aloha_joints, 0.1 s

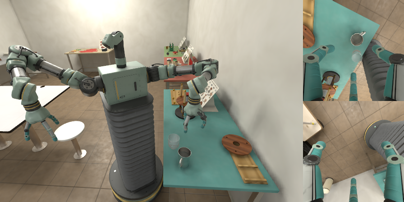R joints 38 133 -48 138 -89 78 80, 172 -471 375, 0 0 -100, 0 100 0, 142, tips 0 -82 147, 71 41 147, -71 41 147. L joints 105 51 -101 116 -114 105 -37, 437 243 330, 0 0 -100, 37 -93 0, 104, tips 0 60 147, 52 -30 147, -52 -30 147. Torso joints 414. Base. Camera 917 -220 867, -78 36 -50, 44 90 -4
[1.838, 0.884, -1.766, 2.026, -1.990, 1.829, -0.643, 0.73, 0.000, 0.060, 0.147, 0.052, -0.030, 0.147, -0.052, -0.030, 0.147, 0.672, 2.326, -0.840, 2.403, -1.562, 1.365, 1.401, 1.00, 0.000, -0.082, 0.147, 0.071, 0.041, 0.147, -0.071, 0.041, 0.147, 0.414, 0.000, 0.000, 0.000]

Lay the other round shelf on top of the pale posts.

[1.775, 1.018, -1.800, 2.017, -2.054, 1.785, -0.572, 0.73, 0.000, 0.060, 0.147, 0.052, -0.030, 0.147, -0.052, -0.030, 0.147, 0.670, 2.324, -0.839, 2.401, -1.562, 1.366, 1.400, 1.00, 0.000, -0.082, 0.147, 0.071, 0.041, 0.147, -0.071, 0.041, 0.147, 0.414, 0.000, 0.000, -0.001]
